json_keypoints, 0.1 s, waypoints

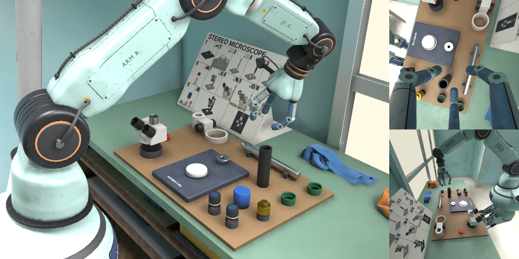R 501 213 196, -30 30 -91, 95 16 -26, 54, tips 0 -36 146, 30 17 147, -30 17 146. Base. Camera 40 -801 701, 23 87 -44, 97 -25 1
{"arm": {"points": [537.5, 177.2, 304.2, 466.1, 207.1, 205.3, 536.7, 219.2, 185.9], "thumb": [0.0, -35.7, 146.5], "index": [30.1, 17.4, 146.6], "middle": [-30.0, 17.5, 146.4]}, "base": [0.0, 0.0, 0.000]}

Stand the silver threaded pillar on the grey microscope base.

{"arm": {"points": [563.8, 157.4, 275.5, 495.1, 208.7, 184.8, 557.7, 198.9, 158.0], "thumb": [0.0, -34.7, 147.2], "index": [28.6, 15.6, 146.3], "middle": [-28.0, 16.7, 146.2]}, "base": [0.1, 0.7, -0.001]}
